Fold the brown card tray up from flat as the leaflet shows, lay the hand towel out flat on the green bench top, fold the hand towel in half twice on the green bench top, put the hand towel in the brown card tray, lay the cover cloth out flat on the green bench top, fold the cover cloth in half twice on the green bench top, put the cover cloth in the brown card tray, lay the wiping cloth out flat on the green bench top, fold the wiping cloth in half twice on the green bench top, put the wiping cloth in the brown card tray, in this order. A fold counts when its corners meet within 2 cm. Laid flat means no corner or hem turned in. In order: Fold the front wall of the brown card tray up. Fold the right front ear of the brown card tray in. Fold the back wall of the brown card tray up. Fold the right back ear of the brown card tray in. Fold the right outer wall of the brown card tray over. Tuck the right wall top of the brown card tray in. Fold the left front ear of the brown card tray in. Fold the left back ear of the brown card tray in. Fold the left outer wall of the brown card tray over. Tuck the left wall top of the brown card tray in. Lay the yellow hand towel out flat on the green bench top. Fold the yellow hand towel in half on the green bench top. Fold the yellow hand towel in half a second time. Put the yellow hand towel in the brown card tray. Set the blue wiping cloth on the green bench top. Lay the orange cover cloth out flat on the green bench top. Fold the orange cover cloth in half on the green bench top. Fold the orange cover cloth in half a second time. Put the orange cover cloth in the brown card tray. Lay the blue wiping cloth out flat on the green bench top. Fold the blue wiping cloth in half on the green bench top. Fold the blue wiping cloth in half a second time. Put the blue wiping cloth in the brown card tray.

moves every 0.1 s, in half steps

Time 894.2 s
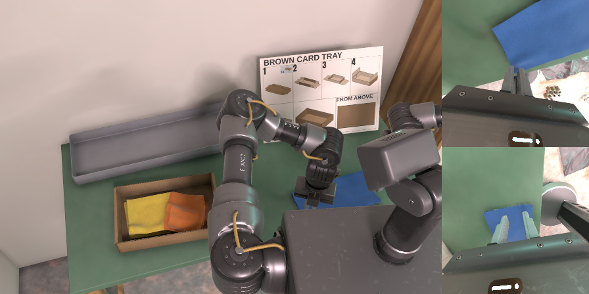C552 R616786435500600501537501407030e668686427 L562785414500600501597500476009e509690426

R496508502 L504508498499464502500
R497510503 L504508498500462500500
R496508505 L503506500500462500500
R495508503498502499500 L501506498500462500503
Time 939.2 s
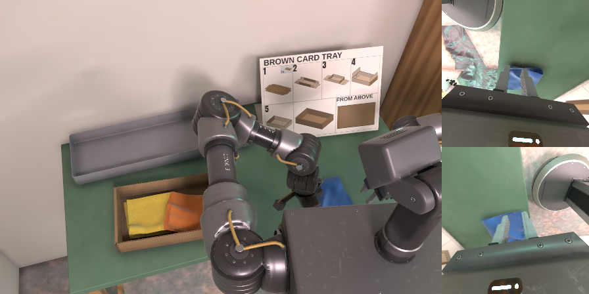C552 R606782422484599506525510404027e672689425 L560781412521597514473492596024e493691425

hold
hold
hold
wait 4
R497500500500496500503 L498498499501504498504
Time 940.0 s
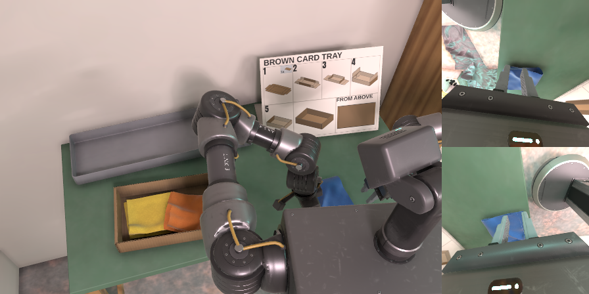C552 R606782422484599506525510404027e672689425 L560781413521597514473492596024e493691425

R497502500501490498505 L495498496503508500500
R496502499503486497500 L494498495506508500500
R496502499503484497500 L497500495507510501500
R496502499503482497500 L497500495507512501500
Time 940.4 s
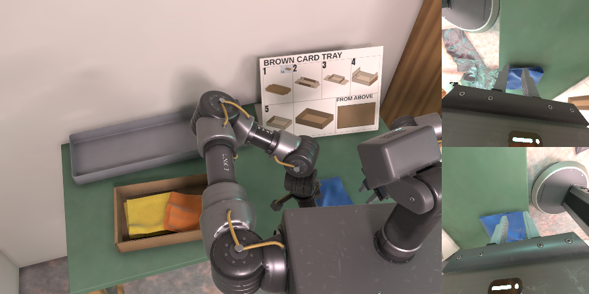C552 R605783422485599506535511407032e671689425 L559781412522596516480488597028e493691425

R496502499501478496506 L495498493507512501500
R494502498501476496500 L494496492508514499500
R493502499501472496504 L492496491508516499503
R490504499502470494500 L492498491510518501500
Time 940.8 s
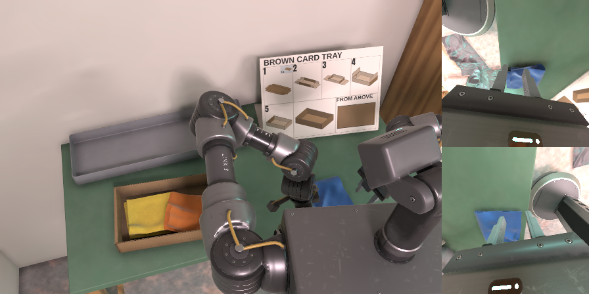C552 R604783422487599505551511415042e668689426 L558780410524595520490482598031e492691425

R490504499502468494505e474492509 L492500488511520502500
R490504499502466494500 L493500486514522502500
R490504502502462494505 L492498488514522502505e507496501
R490504499501460493500 L492498488514522502500
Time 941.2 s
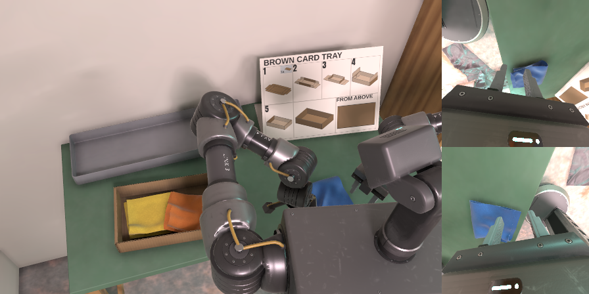C552 R602784422491600503572509431052e663688428 L556780408526593525505473596036e493691425

R490504499501462493505 L491496486514522502500
R492504501501462493500 L491496486516522503500
R490504499502462494505 L489496488516522503504
R490504499501464496500 L491496489515522505500
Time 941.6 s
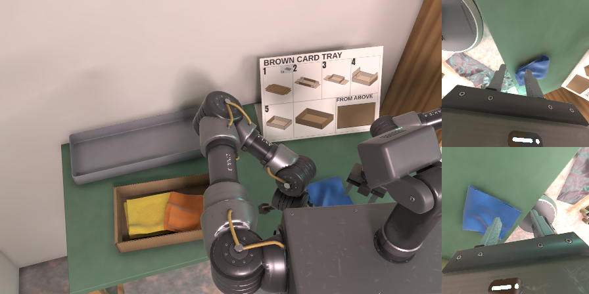C552 R600785422494600502588506453062e657688430 L554779405528591530520463591040e495692425

R490504499500466494503 L492498488513520503500
R490504499500468494500 L494498489513518503500
R490502499500470494503 L495498490510516504503
R493502499500474497500 L497498492510514504500e530492502
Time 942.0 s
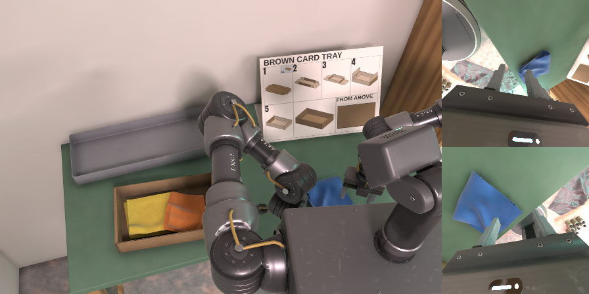C552 R598786422498600501596502473068e653688431 L553779403530589534532457584043e498692425

R494502500500478497500 L497500492509512502500e534486500
R496504499500482497500e483494504 L497500492509510502500
R496502499500482497504 L495498493507510504500e537480500
R494500500498484499500 L495498493507508504500e541474501
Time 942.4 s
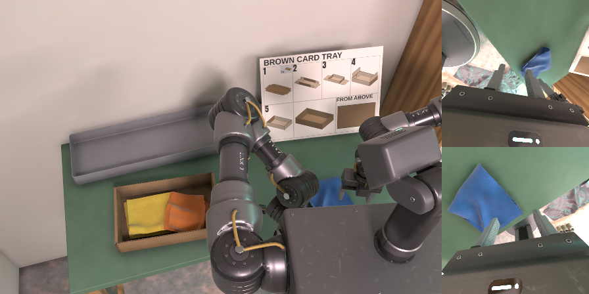C552 R597786422499600501599501486072e649686431 L552779401531587537539453579043e505689426

R496504499498486499500 L495502493506506502504e538478502
L500500497504504501500e524486500
Le510496501
L499498502500500500497
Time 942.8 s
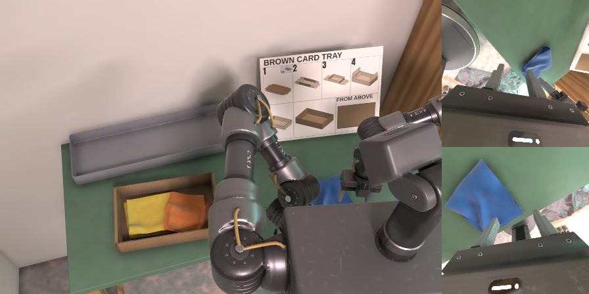C552 R597787422500600500600500491072e648686432 L552779401531587538541451577047e510686425

hold
hold
hold
hold
R500500500500500500493 L507504501
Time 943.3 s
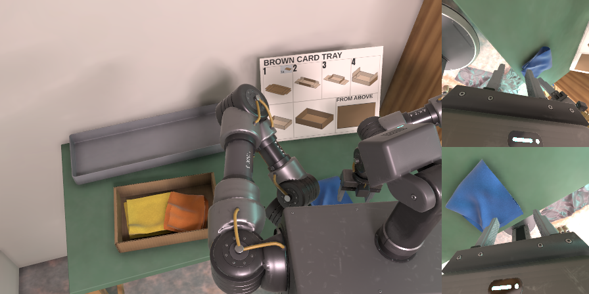C552 R597787422500600500600500491072e648686432 L552779401531587538541451577044e509686426

R500500500500502500480 L514508502502498501494
R500498500500504500500 L521512503506494502500
R502498501500506500482 L526514504507494504495
R503498503500506500500 L531516503507492504500
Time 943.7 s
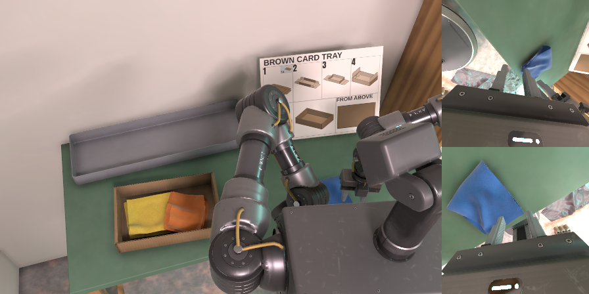C552 R597786422500600500599500489038e648686432 L555781401529586542540449577033e524685424

R502498501500506500485 L533518502506490505496
R499498502500506500500 L531518503507492504500e598510466
R499498502500506500493 L529516504507492504497e555534479
R502500501500506500500 L524514503506494502500e521544491
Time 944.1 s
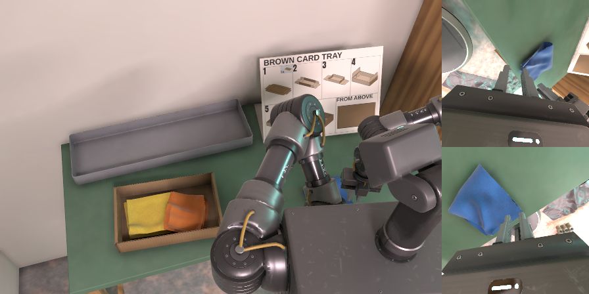C552 R597786423500600500599500484016e649686432 L562784402524585547537447577026e542687418

L519510503503496503500e505536494
R500502500 L509508502502498501500
hold
hold
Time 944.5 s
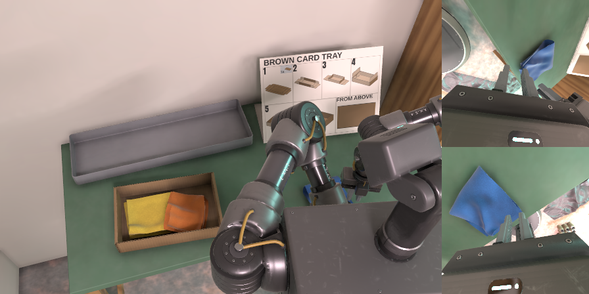C552 R597786423500600500598500483016e649686432 L564786403523584549535446577026e543692417

hold
hold
hold
L507504501504510498500
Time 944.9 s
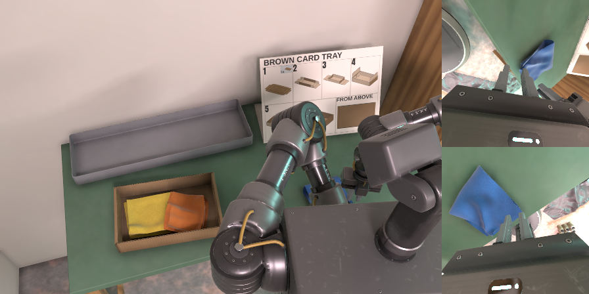C552 R597786423500600500598500483016e649686432 L564786403523584549536446576026e543692417

L516508503505520497500
L525514508507528495500e423538528
L528518516508530494500
L528522522508526494500
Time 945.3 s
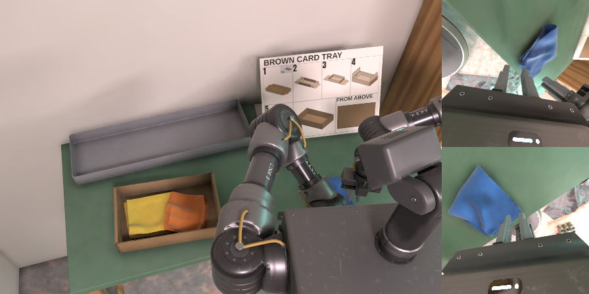C552 R597786423500600500599500483016e649687432 L569789405534581548547441565026e530699421

L527522526507518495500
L526522525503512497500
L520518520501506498500
L514510512
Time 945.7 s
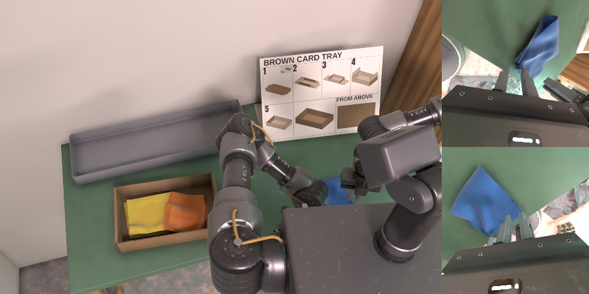C552 R597786423500600500599500483016e649686432 L574794410538580547551439561026e508709423

hold
hold
hold
L503498505
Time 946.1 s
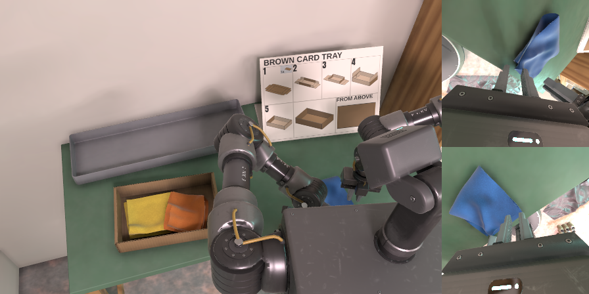C552 R597786423500600500598500483016e649687432 L574794410539579547551439561026e507710423

L508496509
L509496514
L511498512500500500497
L508498512500500500507
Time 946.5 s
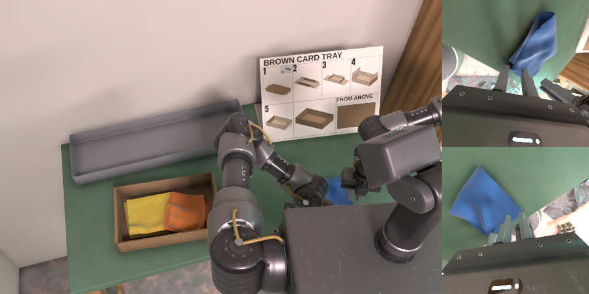C552 R597786423500600500599500483016e649687432 L576793412539579547551439561026e507709423

L505496507501500498505
L502494504
L502492504500500500506
L502488504
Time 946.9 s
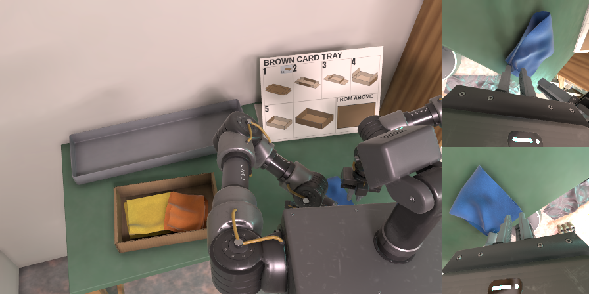C552 R597786423500600500599500483016e649687432 L577792414539579547551439561019e507708423

L502488504
hold
L500498503
hold
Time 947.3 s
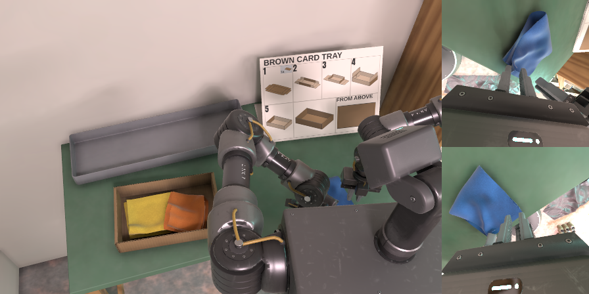C552 R597786423500600500599500483016e649687432 L577791414539579547551439561019e507707423

hold
hold
L501498498500500500495
L503498500500500500490
L501498498
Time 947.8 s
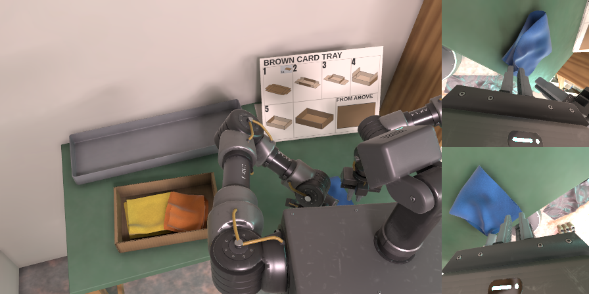C552 R597786423500600500599500483016e649687432 L577791414539579547551439561010e507707423

L498500499500500500490
L497500497
L495502496
hold
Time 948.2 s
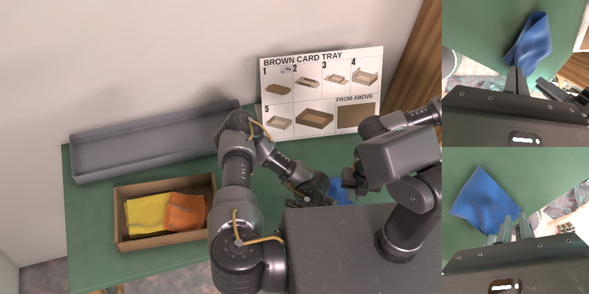C552 R597786423500600500599500483016e649687432 L576791414539579547551439561002e507707423

L498502499
hold
hold
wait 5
R503498497 L496492502496498499500
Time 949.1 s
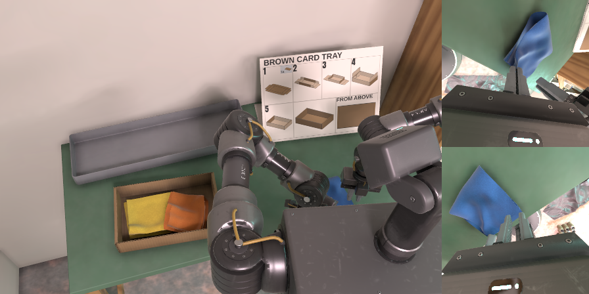C552 R597786423500600500599500483016e649687432 L576791414539579547551439561002e507707423

R507496495 L492484503494496498500
R511496494 L488476508490492496500
R514496491 L486472509487490494500
R516498488 L484468515482486493500
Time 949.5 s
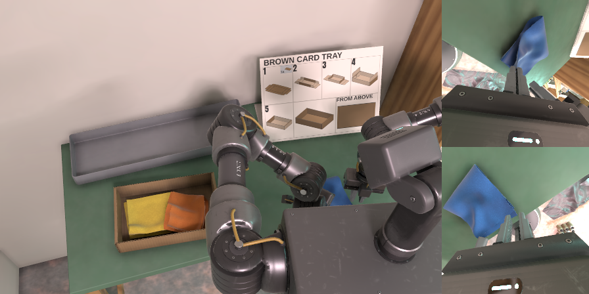C552 R599785421500600500599500483016e651686431 L574786415539581543545442568002e503703424

R516498488 L481466518481484489500
R516500488 L480466523479482487500
R516500488 L482468527478480486500
R513500488 L486472525479480487500
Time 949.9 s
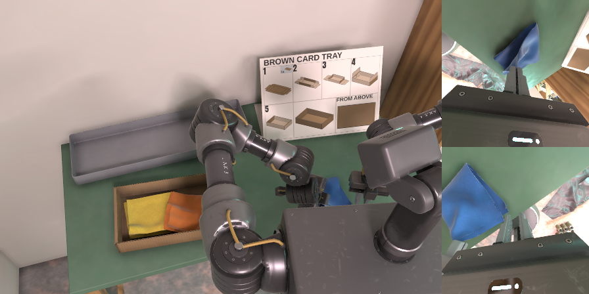C552 R603785419500600500598500483016e654686431 L570779420541584536531450581002e492697424

R511500491 L490478523481482489500
R508500494 L491484519485486493500
R505500497 L493488515488488495500
L496494507493492496500
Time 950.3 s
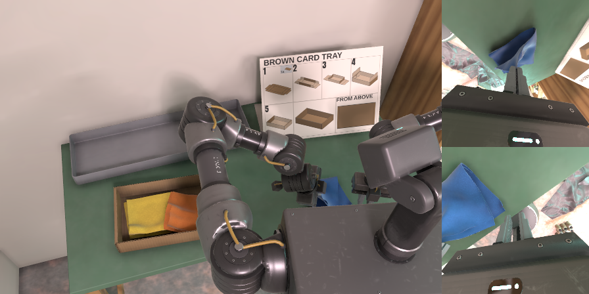C552 R604785417500600500598500483016e655686430 L569776424542585532520457588002e485694423

R501500498
hold
L500500500
hold
R500498500500504500500
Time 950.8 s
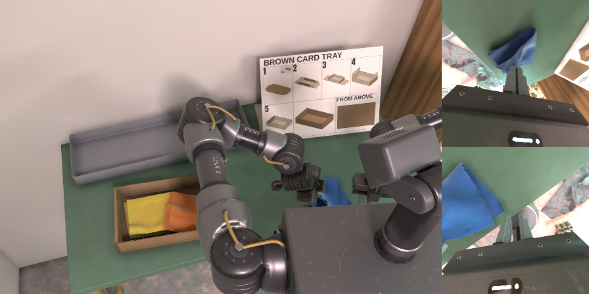C552 R604785417500600500598500483016e655686430 L569776424542585532519457588002e484694423

R497498500500508500500
R497500500500512500500
R496500502500514500500
R496500502500516500500
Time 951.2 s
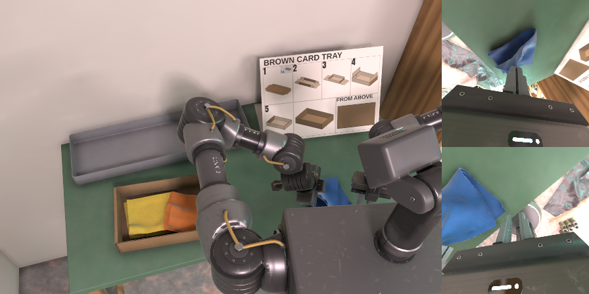C552 R604785418500600500597500474016e655687430 L569776424542585532519457588002e484694423

R494502500502516501500
R494504500503520500500
R494502500501522498500
R493502502500524500500
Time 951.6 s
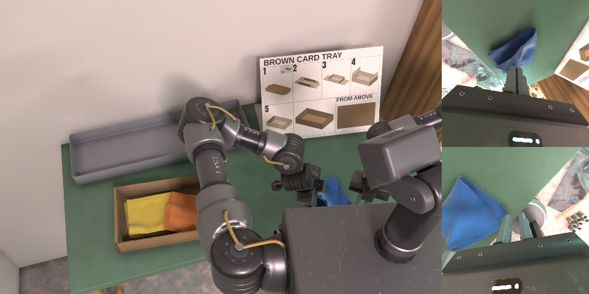C552 R602786418500600501592500461016e654687431 L569776424542585532519457588002e484694423

R492504501502528501500
R490506502502530501500
R490504502502532501500
R489504504502534501500
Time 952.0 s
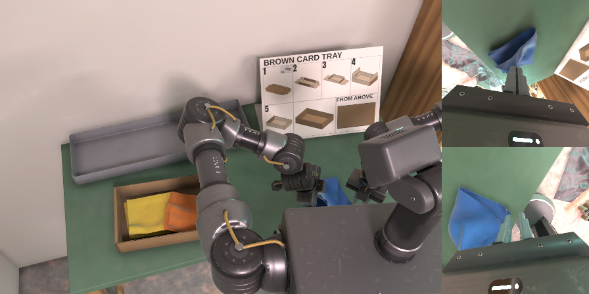C552 R601787418499600502581502442016e653689431 L569776424542585532519457588002e484694423

R490506502502536501500
R490508502502536501500e487504502
R489508504502536501500
R487508502502536501500
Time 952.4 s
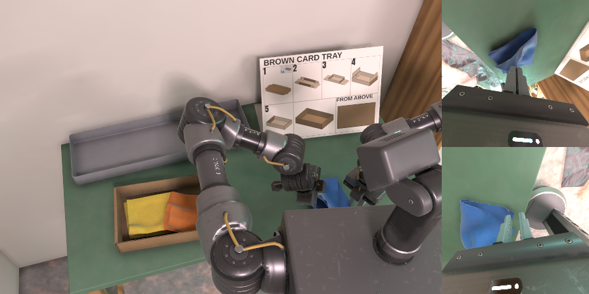C552 R598788419499600503564503423016e650690431 L569776424542585532519457588002e484695423

R487506502502536501500
R489510501502536501500
R487510502502536501500
R487512502500536503500
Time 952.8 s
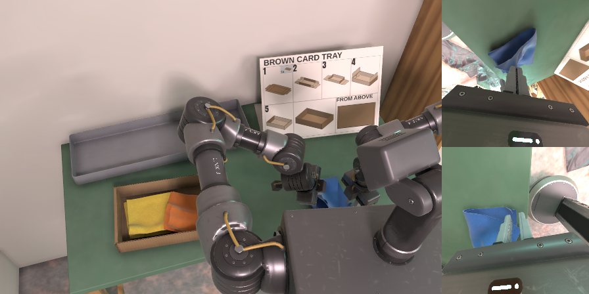C552 R596790419499600504545504411016e648693432 L569776424542585532519457588002e484694423

R489512504500532503500
R492514503502526501500
R493514502502518501500
R494512500502510501500
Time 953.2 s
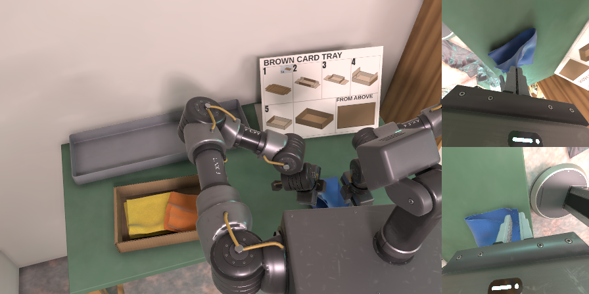C552 R594793420499600505527505404016e647696432 L569776424542585532519457588002e484694423

R497512500
R500514500
R500516500
R500512500
